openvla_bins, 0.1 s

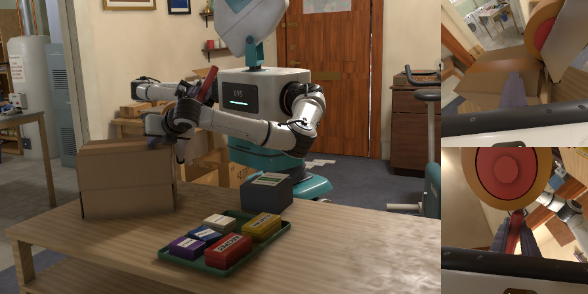R -53 -157 1432, 20 5 -98, 86 46 20, 23. L -197 -15 1390, -45 25 86, 89 8 45, 0. Base. Camera 517, -6 -97 -24

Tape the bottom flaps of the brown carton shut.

135 125 128 128 128 128 0 129 118 124 128 128 128 0 128 128 128
